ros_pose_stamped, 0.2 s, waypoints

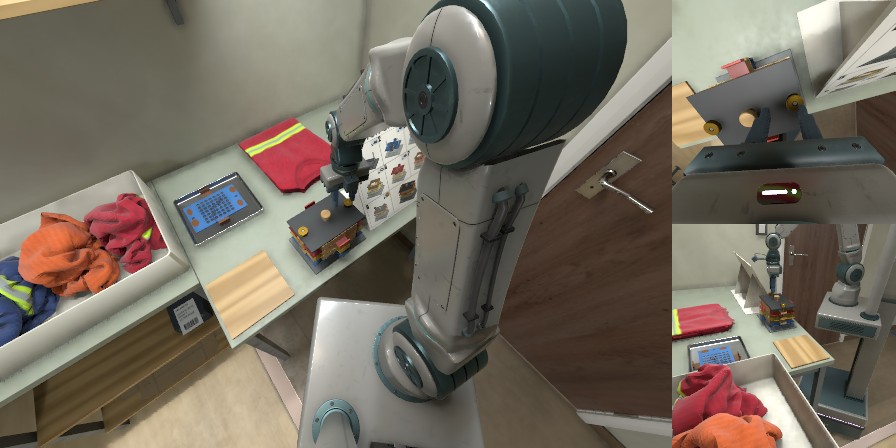R 420 179 165, -1 0 -100, 50 -87 -1, 39. Base. Head 6 57. Camera -7 157 703, 54 5 -84, 10 -100 0
pose: {position: {x: 0.4200, y: 0.1787, z: 0.1649}, orientation: {x: -0.966, y: -0.258, z: 0.003, w: 0.003}}
gripper: {position: 0.0392}
base: {forward: 0.0000, left: 0.0000, turn_left: 0.000}
head: {pan: 0.099, tilt: 1.000}

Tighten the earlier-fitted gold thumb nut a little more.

pose: {position: {x: 0.4323, y: 0.1659, z: 0.1528}, orientation: {x: -0.964, y: -0.265, z: -0.001, w: 0.002}}
